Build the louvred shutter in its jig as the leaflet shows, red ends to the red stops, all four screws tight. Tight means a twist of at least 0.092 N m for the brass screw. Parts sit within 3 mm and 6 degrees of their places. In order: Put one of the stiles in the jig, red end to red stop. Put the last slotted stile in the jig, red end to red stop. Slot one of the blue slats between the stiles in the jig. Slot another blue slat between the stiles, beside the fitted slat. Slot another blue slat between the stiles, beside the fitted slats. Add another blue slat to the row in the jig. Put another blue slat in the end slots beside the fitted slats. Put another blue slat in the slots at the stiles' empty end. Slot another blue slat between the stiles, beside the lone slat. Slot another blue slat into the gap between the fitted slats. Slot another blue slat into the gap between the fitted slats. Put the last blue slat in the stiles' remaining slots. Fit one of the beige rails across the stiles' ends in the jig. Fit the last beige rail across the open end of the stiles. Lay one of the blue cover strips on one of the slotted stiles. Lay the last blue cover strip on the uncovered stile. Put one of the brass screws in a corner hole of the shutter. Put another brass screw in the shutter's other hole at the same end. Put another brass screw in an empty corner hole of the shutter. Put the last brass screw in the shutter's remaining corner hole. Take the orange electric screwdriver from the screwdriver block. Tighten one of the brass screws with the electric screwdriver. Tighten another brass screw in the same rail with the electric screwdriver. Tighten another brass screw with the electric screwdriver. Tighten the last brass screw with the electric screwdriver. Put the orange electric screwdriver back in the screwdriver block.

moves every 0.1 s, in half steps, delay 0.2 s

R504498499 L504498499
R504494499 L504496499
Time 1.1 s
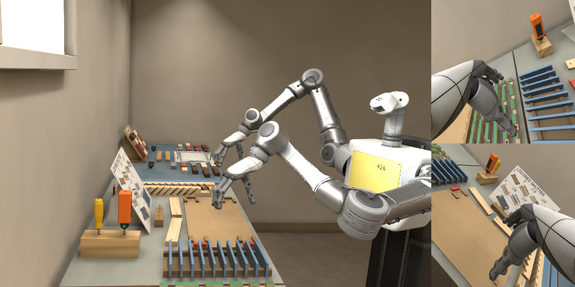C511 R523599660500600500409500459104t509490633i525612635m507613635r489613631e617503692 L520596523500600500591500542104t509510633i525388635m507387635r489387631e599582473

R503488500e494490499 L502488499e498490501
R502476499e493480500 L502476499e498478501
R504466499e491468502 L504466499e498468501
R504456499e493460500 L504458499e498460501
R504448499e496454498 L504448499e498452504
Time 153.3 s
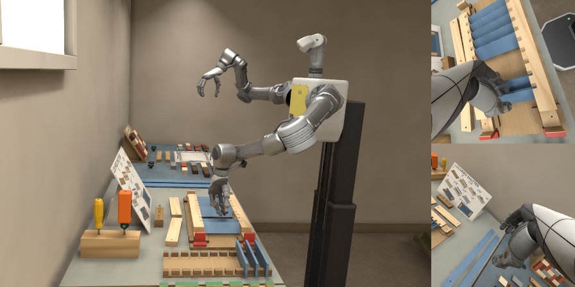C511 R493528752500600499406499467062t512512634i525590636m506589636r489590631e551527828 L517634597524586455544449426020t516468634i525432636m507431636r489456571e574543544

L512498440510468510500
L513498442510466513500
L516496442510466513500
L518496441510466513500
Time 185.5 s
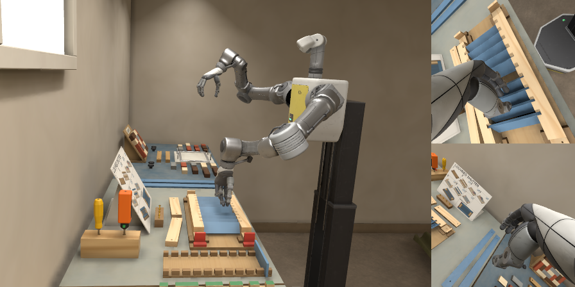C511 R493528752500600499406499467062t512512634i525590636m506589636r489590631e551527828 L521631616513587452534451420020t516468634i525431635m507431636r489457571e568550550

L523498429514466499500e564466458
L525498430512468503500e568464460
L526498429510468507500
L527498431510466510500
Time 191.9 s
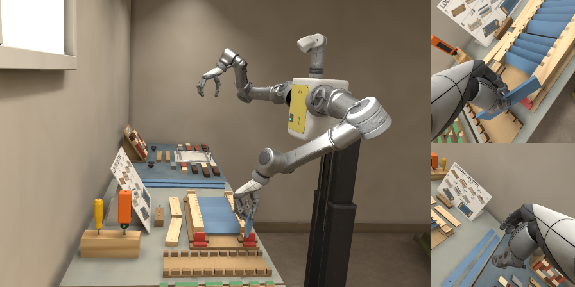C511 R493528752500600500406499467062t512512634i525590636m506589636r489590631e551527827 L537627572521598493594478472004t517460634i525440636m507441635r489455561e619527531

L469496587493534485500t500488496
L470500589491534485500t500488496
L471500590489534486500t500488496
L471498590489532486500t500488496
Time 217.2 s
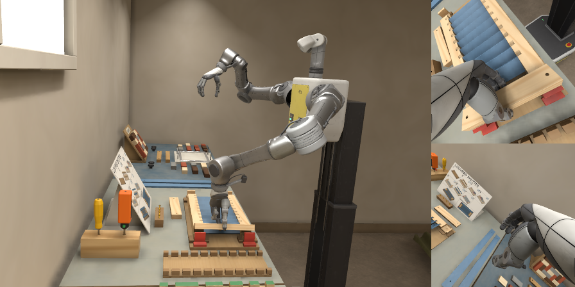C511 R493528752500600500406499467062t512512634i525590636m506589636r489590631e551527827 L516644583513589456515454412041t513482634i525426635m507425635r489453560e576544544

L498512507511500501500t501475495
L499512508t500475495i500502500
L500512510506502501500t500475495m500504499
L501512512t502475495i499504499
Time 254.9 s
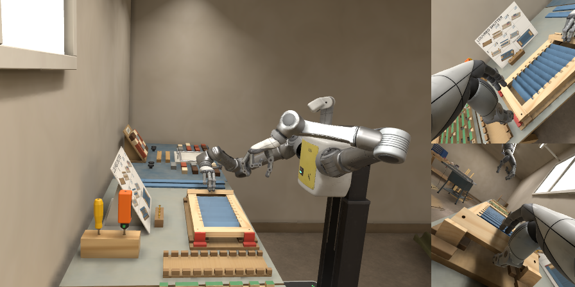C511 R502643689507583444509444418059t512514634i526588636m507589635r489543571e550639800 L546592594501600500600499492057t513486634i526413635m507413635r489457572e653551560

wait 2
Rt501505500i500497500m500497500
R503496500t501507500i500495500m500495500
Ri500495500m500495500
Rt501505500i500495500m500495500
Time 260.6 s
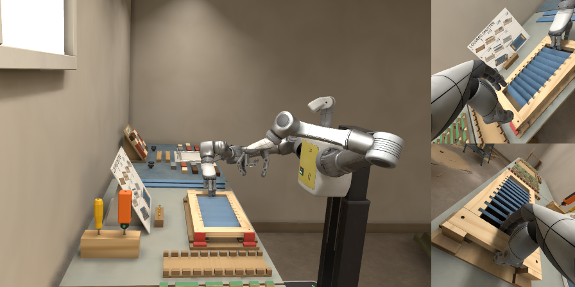C511 R503646688503600497511497401044t513518634i526578636m507577635r489546560e535617789 L541594604501600500598499479057t513486634i526413635m507413635r489457572e639559556

R485460529t499496501m500508500 L459522595501536502500
R474456548t500499500i500505500r500499506 L460520596500536500500
R462458565501498502500t500502500r500499506 L460520599500534500500e383548519
R449464582r500499505 L461524603501532502500e388542528
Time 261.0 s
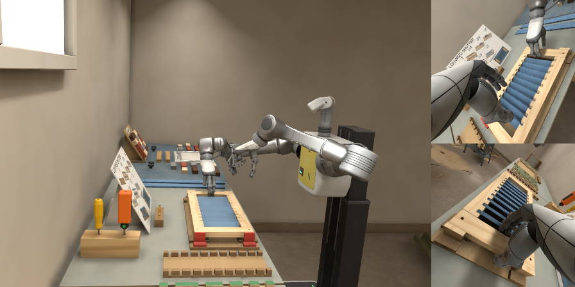C511 R501640692502600498511497401059t512513634i526587636m507587635r489544565e534613792 L532599622501600500590499455057t513486634i526413635m507413635r489457572e616570555

R443474590t500501500r500499503 L467526604501530502500
R438482593 L473524606501526502500
R435488593r500500501 L480522609501522502500
R436486594503500500500 L483522609501520502500
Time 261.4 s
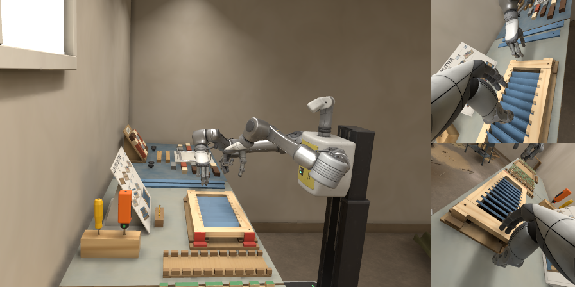C511 R491634706502600498512498401057t513514634i526587636m507588635r489543570e535609798 L525604640501600500579499438057t513486634i526413635m507413635r489457572e600576560

R440486592 L485524605501520502500
R438484590 L487522601501520502500
R437486589501500502500 L490522601501520502500
R440486589502500503500 L488522603501520502500
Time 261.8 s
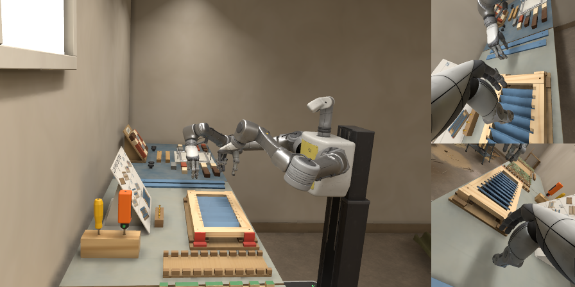C511 R478631725502600498512498401057t513514634i526587636m507587635r489543571e536604802 L520609662501600500568499427057t513486634i526413635m507413635r489457572e580583571

R447488582 L487520604501520502500
R457490569 L485520605501518502500
R467490548 L489522607501518502500
R476492531 L493526609501518502500
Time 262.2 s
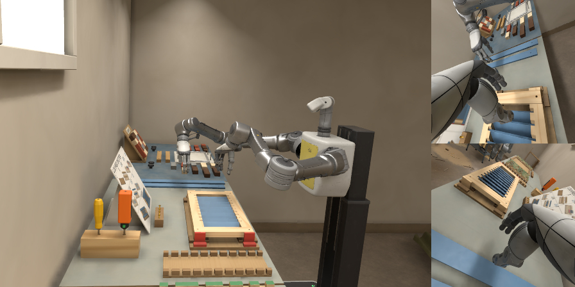C511 R464629745501600499512498401057t513514634i526587636m507587635r489543571e535598802 L517614686501600499556499417057t513486634i526413635m507413635r489457572e562588589

R487494515502500503500 L493524609501518502500
L490526609501518502500e454512588
Re495492494 L489526607501518502500
L486526607501518502500
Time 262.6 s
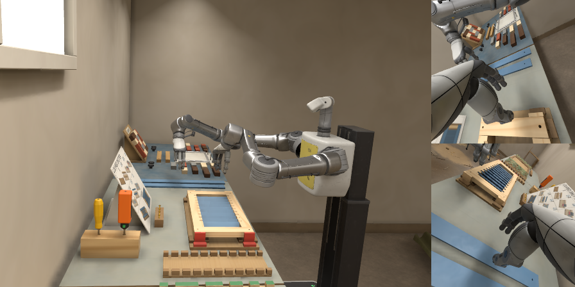C511 R459628751500600499512499401057t513514634i526587636m507588635r489543571e534596800 L514620708501600499544499410057t513486634i526413635m507413635r489457572e550591608

L488526605503518500500
L487528601503518500500
L486526597502518503500
L486526594502516503500
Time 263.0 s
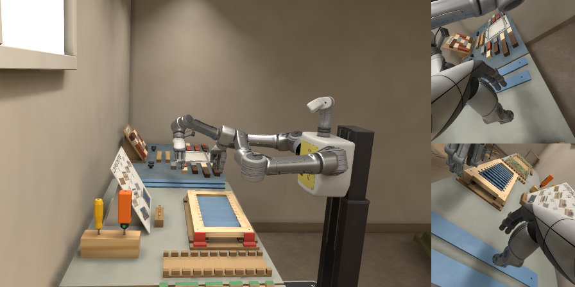C511 R459628751500600500512500401057t513514634i526587636m507588635r489543571e534595800 L512625728501600499534498406057t513486634i526413635m507413635r489457572e545592623

L489526587502514503500
L491522573504512502500
L493516553501510502500
L496510534501506502500
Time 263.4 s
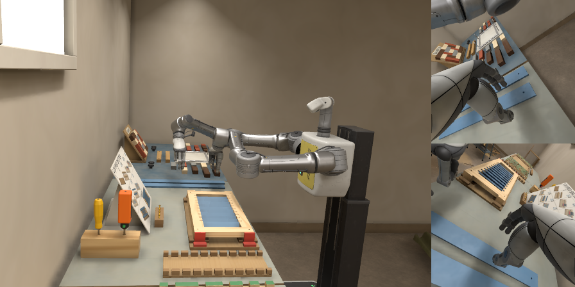C511 R459628751500600500512500401057t513514634i526587636m507588635r489543571e534595800 L509631750500600499521499402057t513486634i526413635m507413635r489457572e542595646

L499504518
L502500506
hold
hold
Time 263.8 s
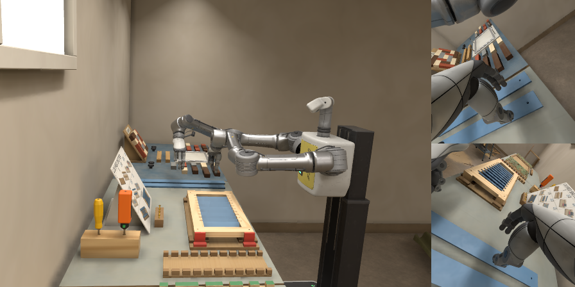C511 R459628751500600500512500401057t513514634i526587636m507588635r489543571e534595800 L508634757500600499517499401057t513486634i526413635m507413635r489457572e542596651

hold
hold
R503496498
R504496495
L502498496
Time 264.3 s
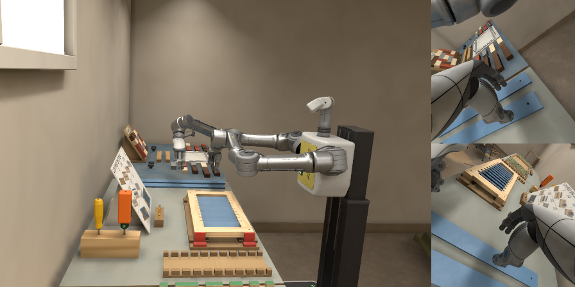C511 R459628751500600500512500401057t513514634i526587636m507588635r489543571e534595800 L508634757500600500517500401057t513486634i526413635m507413635r489457572e542596651

hold
L503498498
L504498499500502500500
Li500499500m500501500
Lt499505501i498493502m499512495
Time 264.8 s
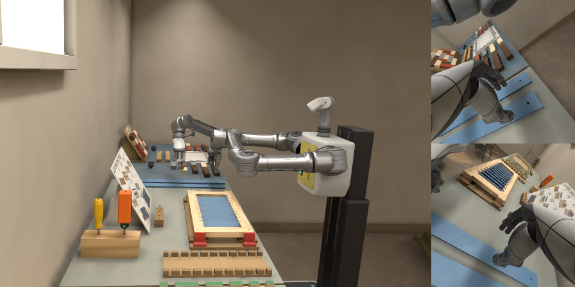C511 R459628750500600500512500401057t513514634i526587636m507588635r489543571e534595800 L508634757500600500517500402057t513486634i526413635m507413635r489457572e542596651

Lt498513501i495485501m499528481
Lt497520499i494481499m500535461
Lt497518498i493484497m501525458
Lm501510469
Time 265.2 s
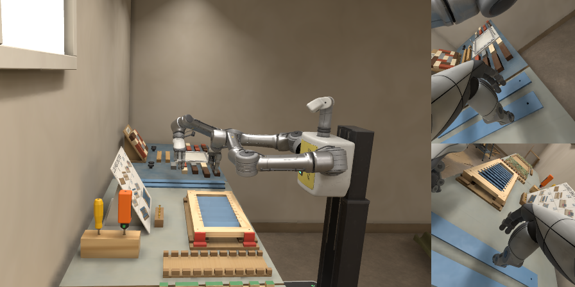C511 R459628751500600500512500401057t513514634i526587636m507588635r489543571e534595800 L508634757500600500516500401061t511495635i522400637m506436621r489457572e542596651

Lm500501487
Lm500500494
hold
hold
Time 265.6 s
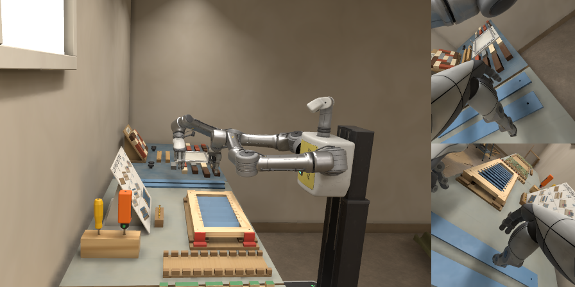C511 R459628751500600500512500401057t513514634i526587636m507588635r489543571e534595800 L508634757500600500516500401074t509510633i516388634m506453582r489457572e542596651

hold
Lt500498501i500501501
R503500498t499497500i500503500m500503500 L503500498t501494501i500509502
R503504498 L503506498t501491500i500513501
R503510498 L503512498t502491500i500513500
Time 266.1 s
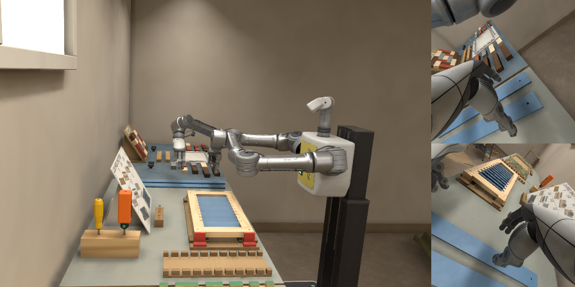C511 R459628750500600500512500401058t513514634i526588636m507588635r489543571e534595800 L508634757500600500516500401070t509508634i516391635m507453580r489457572e542596651

R505516496 L506518498i500510498
R505522496 L506524498i500509495
R503528498 L504530499t501497499
R503532498 L502532499t501494499i500504495
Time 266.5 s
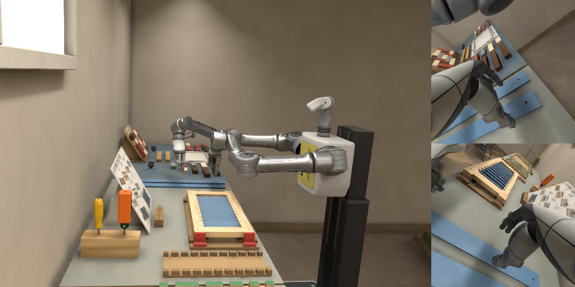C511 R459631750500600500512500401063t512512634i526590636m507590635r489543571e534596800 L508637757500600500516500401052t511498634i516407634m507453580r489457572e542597651

R504534499 L502534499t502491496
R504534499 L500536497t502491495i499500500
R503532500 L499534496t500495501i500505500m500500499r500500499
R503526500 L499530496500498500500t500502501i500500499m501500500r500499500
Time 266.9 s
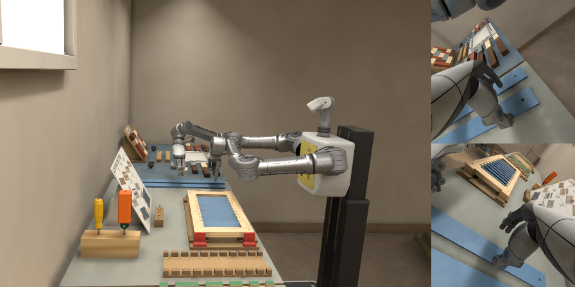C511 R459639750500600500512500401063t512512634i526590636m507590635r489543571e535601800 L508645757500600500516500401040t513488630i516412629m507453580r489457572e543603651

R503520498 L502524496t500499497i500499500m500500501r500499500
R506514498 L503516498t500493497i500504500m500500499r500500499
R506508498 L503508498t501486497i501512498m500500496r500500497e501502502
L503502498t500500499i500498500m500500501r500501500e502500499
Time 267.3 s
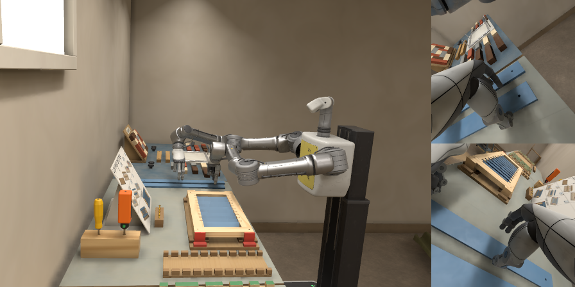C511 R459644750500600500512500401063t512512634i526590636m507590635r489543571e535604800 L508651756500600499517499401036t513485629i516414629m507453580r489456571e544606650

Lt499506499m500500502e500498503
Lt499507499r500500502
L502498499i500498500
L502500499
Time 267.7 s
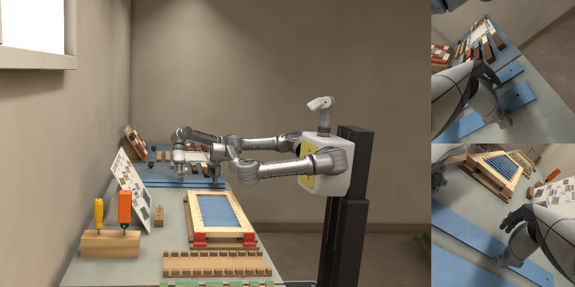C511 R460645750500600500512500401063t512512634i526590636m507590635r489543571e535604801 L508651756500600500517500401037t513486628i516413629m507453580r489457571e543606650

L502504499
L503508498
L503516498
L503520498
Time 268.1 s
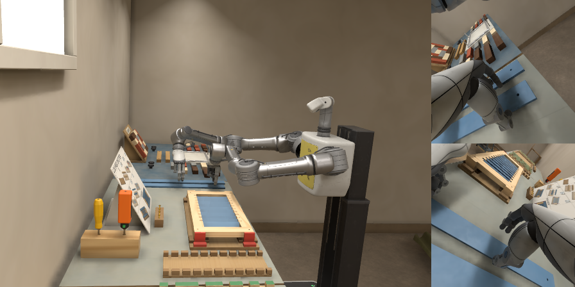C511 R460644750500600500512500401063t512512634i526590636m507590635r489543571e535604800 L508652756500600499517499401037t513486627i516413629m507453580r489456571e544606650

L503522498
L504518499
L504512499
L503506498
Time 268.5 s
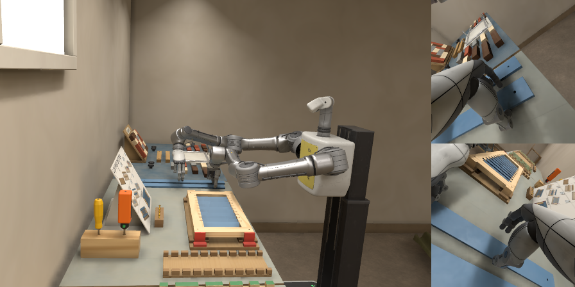C511 R460644750500600500512500401063t512512634i526590636m507590635r489543571e535604800 L508657756500600499517499401037t513486627i516413629m507453580r489456571e544609650

L503502498
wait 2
L502504499t501497496i500503496
L502506499t501495495i500505495
Li500505496
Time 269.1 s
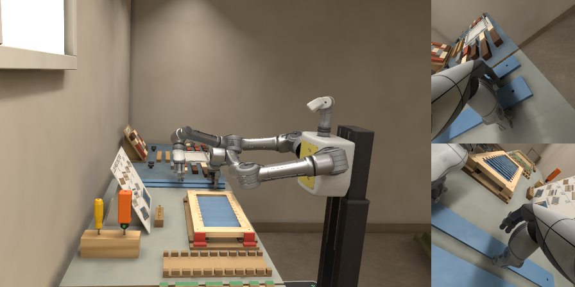C511 R460644750500600500512500401063t512512634i526590636m507590635r489543571e535604800 L508658756500600500517500401037t513486627i516412628m507453580r489456571e544610650

L503500498501500502500i501505498
Lt499500503i500503500
L502498496t500495503i501506500m500500497r500500497
Lt500491502i501509499
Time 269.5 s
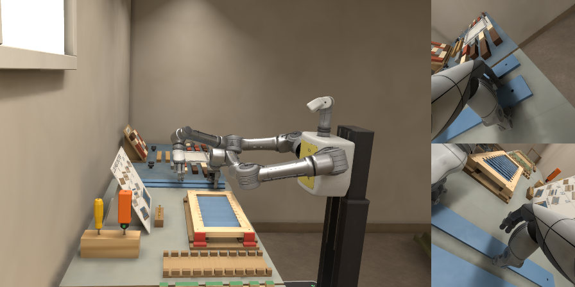C511 R460645750500600500512500401063t512512634i526590636m507590635r489543571e535604800 L508659756500600500517500401032t514483623i516417624m507453580r489456571e545610650

Lt500491500i501510498m500500496r500500497
Lt500491499i501510497m500500497r500500497
Lt500491499m500500497r500500497
Lt500491499m500500497r500500497
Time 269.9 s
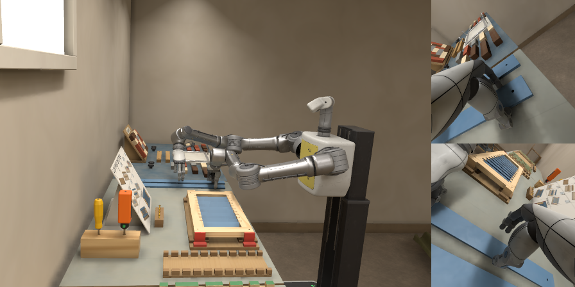C511 R460644750500600500512500401063t512512634i526590636m507590635r489543571e535604800 L508658756500600500517500401030t514481625i516418624m507453576r489456568e544610650

Lt500491499m500500497r500499497
Lt500491499m500500497r500499497
Lt500491499m500500497r500499497
Lt500491499m500500497
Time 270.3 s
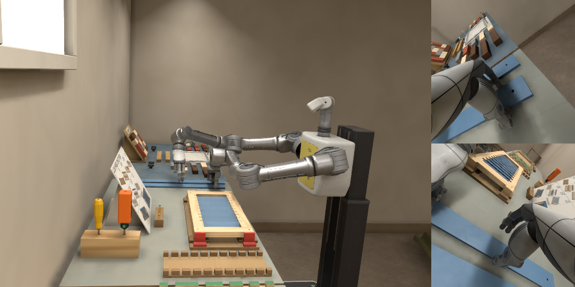C511 R460644750500600500512500401063t512512634i526590636m507590635r489543571e535604800 L508658756500600500517500401030t514481625i516419624m507453573r489456564e544610650

L502498499t500491499m500499497r500499498
L502492499t500491499
L502484499t500490499r500499499
L503476498t500489497i501509498
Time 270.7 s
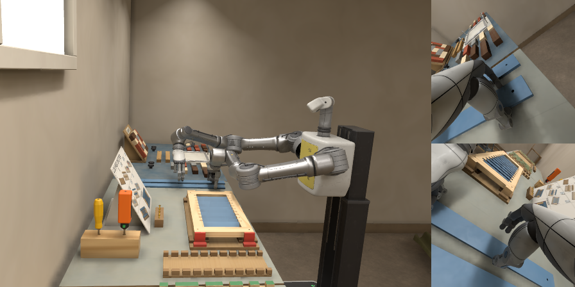C511 R460644750500600500512500401063t512512634i526590636m507590635r489543571e535604800 L508658756500600500517500401030t514481625i516419624m507452568r489454561e544610650

L503472498t500490497
L503474498t500490497
L503478498t500491498
L502484499t500491498i501510497
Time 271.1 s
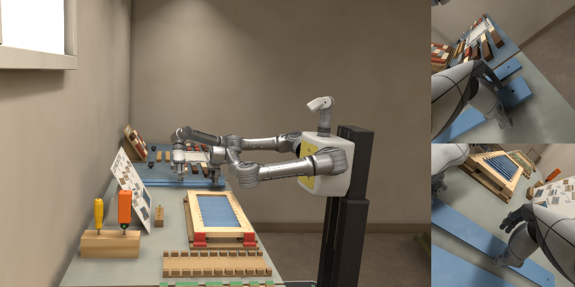C511 R460644750500600500512500401063t512512634i526590636m507590635r489543571e535604800 L508655756500600500517500401029t514480624i517419624m507452568r489454560e544608650

L502490499t500491498
Lt500491498
Lt500491498
Lt500491498
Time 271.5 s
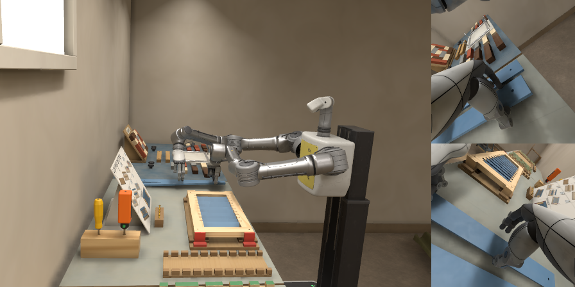C511 R460644750500600500512500401063t512512634i526590636m507590635r489543571e535604801 L508652756500600500517500401028t515480623i516419624m507452568r489454560e544607650

R503500498 Lt500491498
R503504498496500498500 Lt500491499
R502510499491500495500 Lt500491499
R502518499488498491500 Lt500491499
R502524499488500491500 Lt500491498
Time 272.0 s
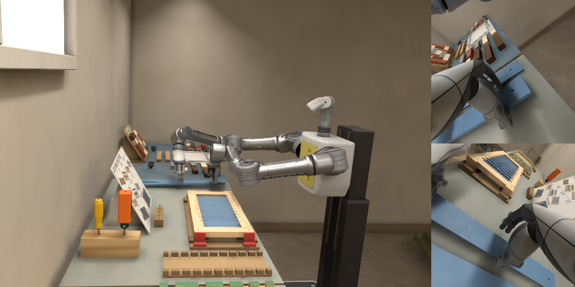C511 R460645750501600498512498401063t512512634i526590636m507590635r489543571e535605800 L508652756500600500517500401028t515480623i516419624m507452568r489454560e544607650

R503526498491500495500 Lt500491498
R505524496 Lt500491498
R505518496 Lt500491499
R504512499500500500500 Lt500491499
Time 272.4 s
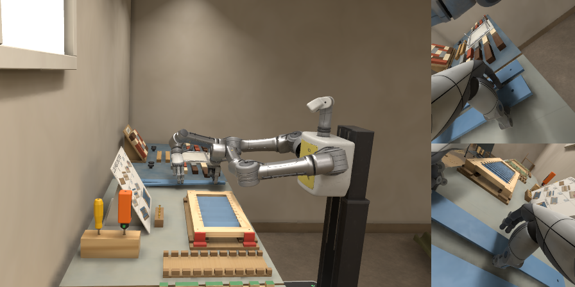C511 R460651750506599490512489401063t512512634i526590636m507590635r489543571e535607797 L508652756500600500517500401028t515480623i516419624m507452568r489454560e544607650

Lt500491499
Lt500491498
Lt500491498
Lt500491498
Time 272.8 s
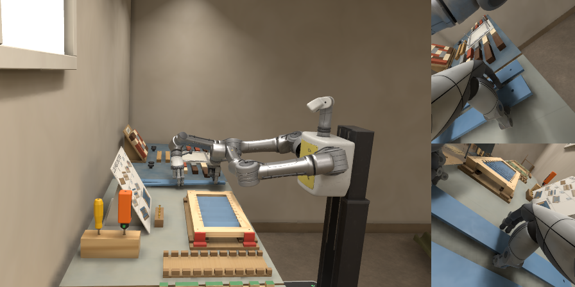C511 R460653750507599490512489401063t512512634i526590636m507590635r489543571e535608797 L508652756500600500517500401028t515480623i516419624m507452568r489454560e544607650

R503498498t500502500i500499500m500498500 Lt500491499
Rt501505500i500496500m500495500 Lt500491499
Rm500495500 Lt500491499
R503498498t501504500i500496500m500495500 Lt500491498
